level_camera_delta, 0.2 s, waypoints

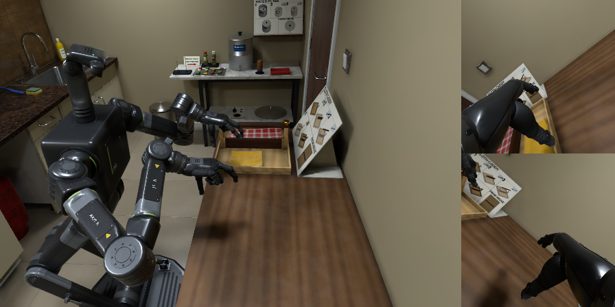R -68 622 796, 37 93 4, 92 -38 10, 96, tips 15 -12 123, 24 106 124, 7 106 125, -10 40 66, -21 39 60. L -39 620 1074, 37 93 -5, -92 37 12, 96, tips 15 12 123, 24 -104 125, 6 -106 125, -10 -40 66, -21 -39 60. Base. Camera 833, -2 54 84, 100 4 0

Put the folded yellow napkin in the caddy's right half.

R502501500500500500499t500500499i500500500m500500500r500500500l500500499 L502501500500500500500t500500500i500499500m500500500r500500500l500500500 B484500500
